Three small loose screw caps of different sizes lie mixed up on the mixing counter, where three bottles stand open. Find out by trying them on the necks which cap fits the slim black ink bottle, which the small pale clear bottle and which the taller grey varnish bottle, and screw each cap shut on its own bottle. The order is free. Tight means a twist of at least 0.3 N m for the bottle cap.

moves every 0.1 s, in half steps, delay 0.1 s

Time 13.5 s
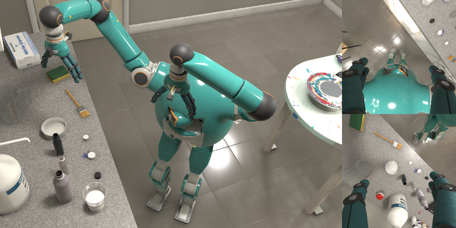C548 R416728495500600499593500464126t500425646i512574647m488574647e443701557 L521725459499600500407499537126t500575645i512426647m488426647e588695438

hold
R500502500
R498510501500494498500
R497524503501486496500
R495538505501476494500
R497552503502466492500
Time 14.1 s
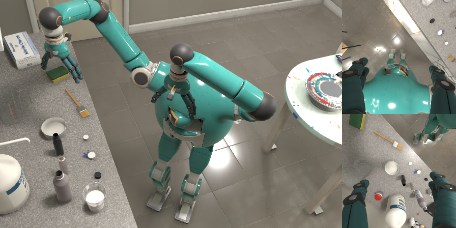C548 R415731496501600500595499470126t500425646i512574647m488574647e439704559 L522725458499600500407499537126t500575645i512426647m488426647e588695438

R500566498501456490500e450554508
R509576490501446488500e441566504
R517584482501436490500e440572493
R530584473498428491500e442576483
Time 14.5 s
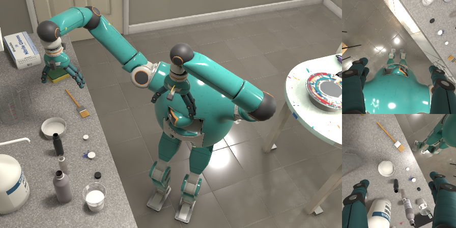C548 R416744495508600502600492499126t500425646i512574647m488574647e431713560 L522725459499600500407499537126t500575645i512426647m488426647e588695438

R542584463498422493500e444580469
R553576456495416495500e447580457
R562570452492414498500e454574445
R569558449492414500500e463566437
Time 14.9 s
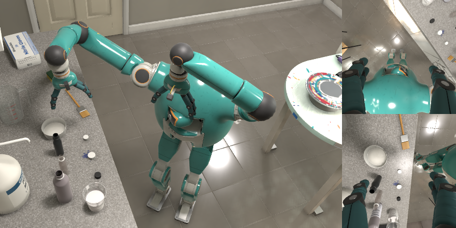C548 R424761488510599506583488554126t500425646i512574647m488574647e419730554 L522725459499600500407499537126t500575645i512426647m488426647e588695438

R573548450491418502500e472556431
R574536455488424505500e481548429
R567528464490432506500e487540439
R557518471490442506500e494524445
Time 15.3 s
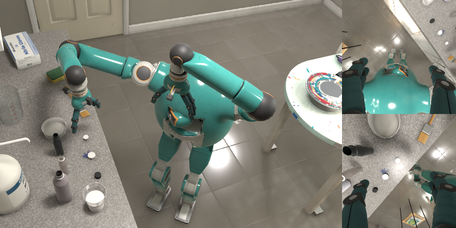C548 R441773476504600504530495595126t500425646i512574647m488574647e412745536 L522725458499600500407499537126t500575645i512426647m488426647e588695438

R545514477493454504500e497518456
R533508486495470503500
R518506492498484501500
hold
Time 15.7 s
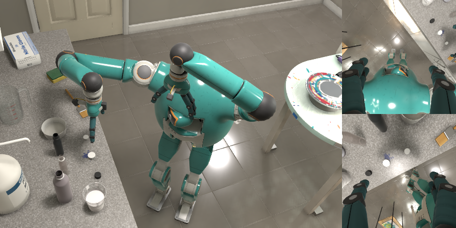C548 R449776472500600500502500600126t500425646i512574647m488574647e412747529 L522725458499600500407499537126t500575645i512426647m488426647e588695438

hold
R501504490500492500500t500501500i500499500m500499500e501494496 L495512488508490502500t500498500i500502500m500502500
R504510476500480500500t500510500i500490500m500490500e502494484 L490526475517478506500t500490500i500510500m500510500
R507520456500464500500t500512500i500488500m500488500e505498466 L481544454532460512500t500488500i500512500m500512500
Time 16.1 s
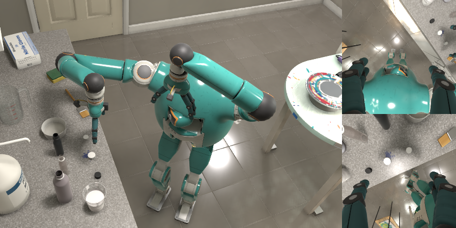C548 R450776471499600500497500600126t500425646i512573647m488573647e412747527 L521726458498600502406498534126t500575646i512427647m488427647e588696437

R509528440500450500500t500511499i500489499m500489499e506502452 L474558442544446515500t500489500i500511500m500511500
R509528432498444500500t500508499i500490499m500490499e509498451 L468556440551440519500t500492500i500511500m500511500
R509532432498442500500t500506500i500489500m500489500e510496451 L462548449553438520500t500494500i500511500m500511500
R509530432498440500500t500506500i500488500m500488500e513498448 L457530458555438520500t500495500i500511500m500511500
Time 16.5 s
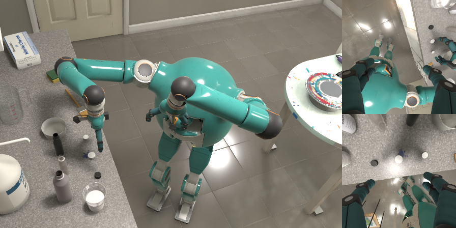C548 R452781460500600500465500594102t500439645i512559647m488559647e413747518 L515737447483595528402483496102t500561646i512441647m488441647e595707426

R509532432500440500500t500506500i500488500m500488500e515512440 L454524463559440521500t500494500i500511500m500511500
R509532432500440500500t500507500i500488500m500488500 L451510465562440522500t500493500i500511500m500511500
R508534438498446500500t500508500i500488500m500488500 L449498466565442521500t500492500i500511500m500511500
R506536454498458500500t500509500i500488500m500488500 L446484468567446519500t500491500i500505500m500505500
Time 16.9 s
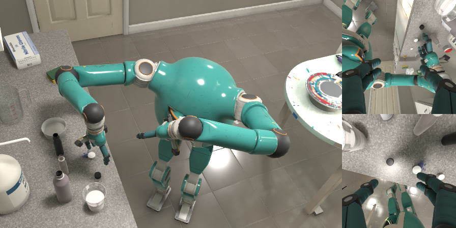C548 R453788445500600500428500569080t500447646i512544646m488544646e416749506 L504741440452572550418482446081t500553646i512455647m488455647e604719418

R504540470498474501500t500509500i500495500m500495500 L446476468572450518500t500491500i500505500m500505500
R503542486500488502500t500509500i500495500m500495500 L449472464574452517500t500491500
R501540496500496500500t500509500 L453470459577454515500t500501500
R500530500t500502500i500497500m500497500 L458468456577460515500t500489498i500511498m500511498
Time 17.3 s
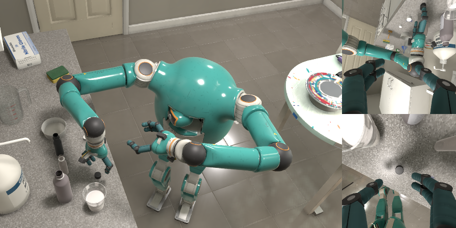C548 R454796437500600500415500552060t500458646i512535647m488535647e418755500 L493736432424535554446511417064t500543646i512462647m488462647e609731414

R500520500t500512498i500489498m500489498 L460470455579464514500t500498499i500502499m500502499
R500510500t500503500i500499500m500499500 L462470453581468515500t500486498i500508499m500508499
Rt500513498i500492499m500492499 L465474452581470513500t500501501i500495501m500495501
Rt500500501i500505501m500505501 L468484448581474513500t500502501
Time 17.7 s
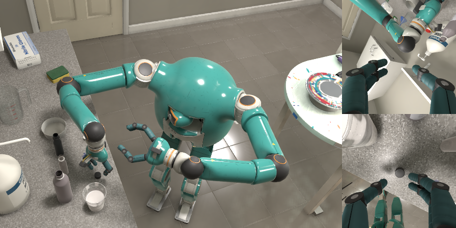C548 R454801437500600500414500552043t500467645i512527646m488527646e418757501 L483728422409498541465555424051t500536645i512468646m488468646e609743411

L470492447583478513500
L473500446585480514500t500502500
R500500500t500498500 L475504446585482514500
L474516450588482512500
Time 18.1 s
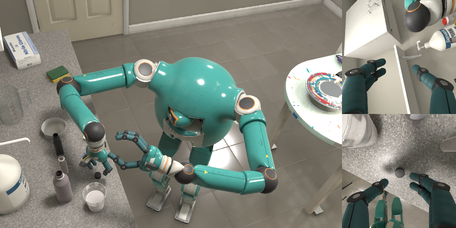C548 R454801437500600500414500552046t500468646i512531647m488531647e418757501 L477725410405472515469588465057t500538646i512464647m488464647e604761409

L475530454588484512500
L476546459586486512500
L477558461586486512500
L479564470585484514500
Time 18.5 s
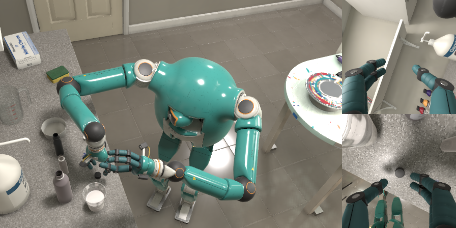C548 R454801437500600500414500552048t500467645i512532647m488532647e418757501 L472731399408465483462590521057t500538646i512463647m488463647e591787415

L479568478583484513500
L480576491578484510500e411584599
L483582504571484506500
L486588515567484505500
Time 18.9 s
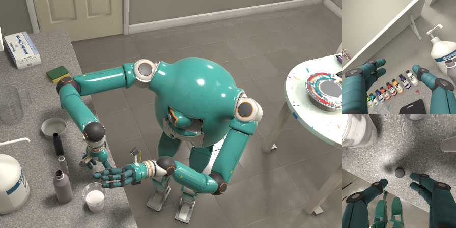C548 R454801437500600500414500552048t500467645i512532647m488532647e418757501 L467747393413478455451559564058t500538646i512463647m488463647e572810434

L485588519566484507500
L485590519565484504500e451524587
L487584517559486503500e475510547
L490564514545488503500e492504516
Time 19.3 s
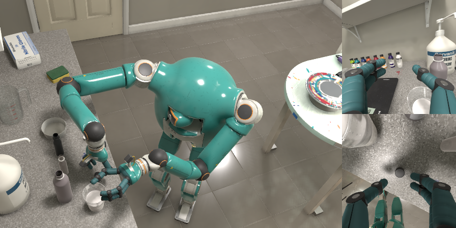C548 R454801437500600500414500552048t500467645i512532647m488532647e418757501 L464767396420501440442520579058t500538646i512463647m488463647e559819455

L494542509531492502500e493502511
L495518505516496500500
L498504501
L500500500500500500500
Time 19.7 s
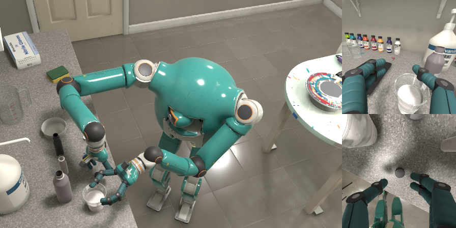C548 R454801437500600500414500552048t500467645i512532647m488532647e418757501 L463777398423515437437500577058t500538646i512463647m488463647e557820459

hold
R500502500t500504500i500496500m500496500
R500510500t500504499i500497499m500497499 L500500500
R498520500t500514497i500489498m500489498
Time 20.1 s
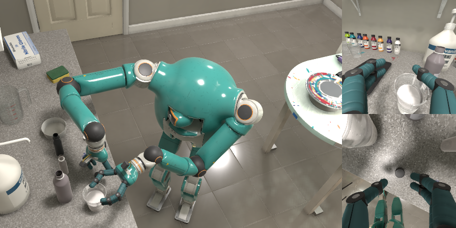C548 R454801437500600500414500552046t500468645i512531647m488531647e418757501 L463777398424515437437500577058t500538646i512463647m488463647e557820459

R499532498t500504499i500497499m500497499
R499538498500498500500t500512497i500490498m500490498
R498532500t500495502i500503501m500503501
R498520500
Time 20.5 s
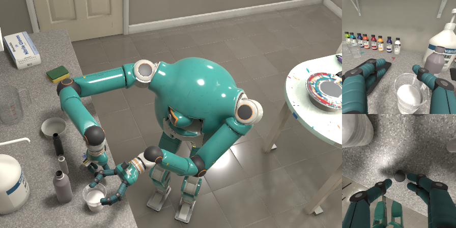C548 R454807437500600500414500551029t500477643i512524645m488524645e418760501 L463777398423515437437500577058t500538646i512463647m488463647e557820459

R500510500
hold
hold
hold
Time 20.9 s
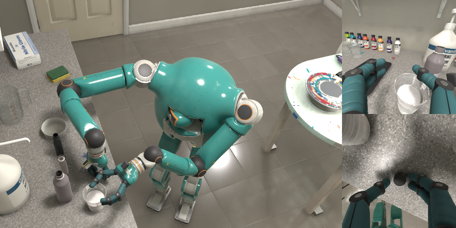C548 R454810437500600500414500551038t500472646i512527646m488527646e418761501 L463777398423515437437500577058t500538646i512463647m488463647e557820459

R500502500
R498504500
R500508500
R500500500
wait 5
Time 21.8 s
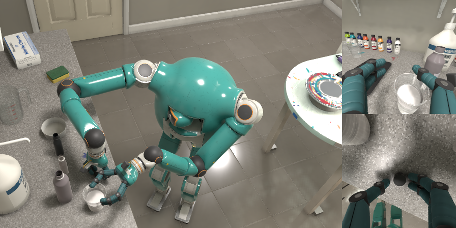C548 R454810437500600500414500551038t500472646i512527646m488528646e418761501 L463777398423515437437500577058t500538646i512463647m488463647e557820459

R499500498t500505500i500496500m500496500
R497500495502502500500
Rt500505500i500496500m500496500
R499500496t500505500i500496500m500496500
Rt500505500i500496500m500496500
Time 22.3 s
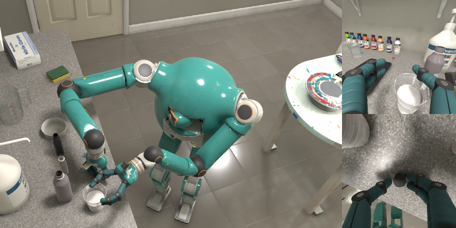C548 R453810436500600501414500552030t500476646i512524646m488524646e418761501 L463777398423515437437500577058t500538646i512463647m488463647e557820459

Rt500505500i500496500m500496500
Rt500505500i500496500m500496500
Rt500505500i500496500m500496500
Rt500500499i500501500m500496500
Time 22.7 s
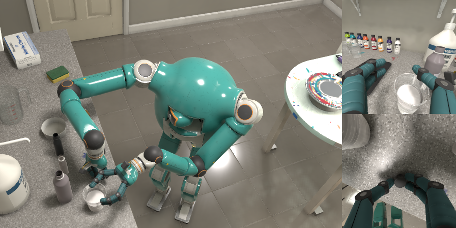C548 R453810436500600501414500552021t500482646i512520646m488519646e418761500 L463777398423515437437500577058t500538646i512463647m488463647e557820459

Rt500502499i500499500m500501500
Rt500507497i500495498m500497498
Rt500513495i500490497m500493497
Rt500511496i500491497
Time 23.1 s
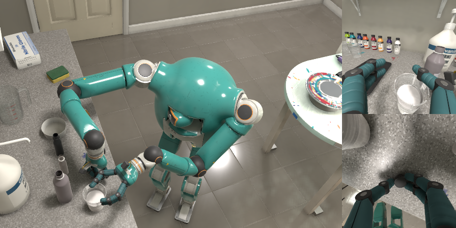C548 R453810436500600501414500552019t500483645i512520647m488519646e418761500 L463777398423515437437500577058t500538646i512463647m488463647e557820459

Rm500492498
R500498500t500510496i500491497
R500492500t500511496
R500482500500496502500i500490497
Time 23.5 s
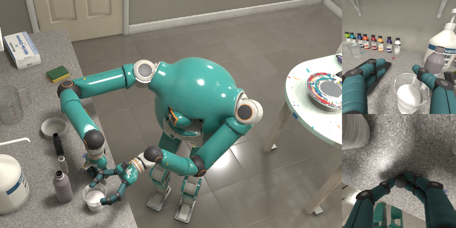C548 R453810436500600501414500552017t500484645i512519646m488518646e418761500 L463777398423515437437500577058t500538646i512463647m488463647e557820459

R500462500500486502500m500492497
R500438500500474500500m500491497
R498412500500458500500e503452497
R500394500500442500500t500512496i500490497e508432494 L500500502
